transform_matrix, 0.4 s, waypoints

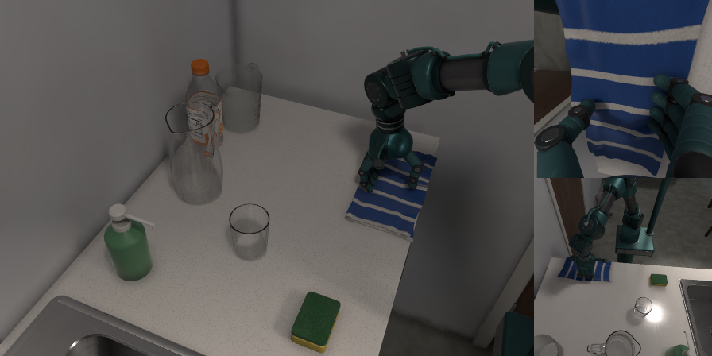R 456 -262 28, -21 0 -98, 98 0 -21, 71, tips 0 -46 145, 35 44 146, 12 44 146, -12 44 146, -35 44 147. Camera 393 620 818, 29 -67 -69, -92 -40 0
matrix: 0.004 0.978 -0.207 0.456 1.000 -0.004 0.001 -0.262 0.000 -0.207 -0.978 0.028; gripper: 0.071; thumb: 0.000 -0.046 0.145; index: 0.035 0.044 0.146; middle: 0.012 0.044 0.146; ring: -0.012 0.044 0.146; little: -0.035 0.044 0.147

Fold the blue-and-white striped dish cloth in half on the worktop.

matrix: 0.003 0.977 -0.212 0.516 1.000 -0.002 0.001 -0.261 0.001 -0.212 -0.977 0.025; gripper: 0.074; thumb: 0.000 -0.047 0.144; index: 0.035 0.046 0.147; middle: 0.012 0.045 0.147; ring: -0.012 0.045 0.147; little: -0.035 0.046 0.147
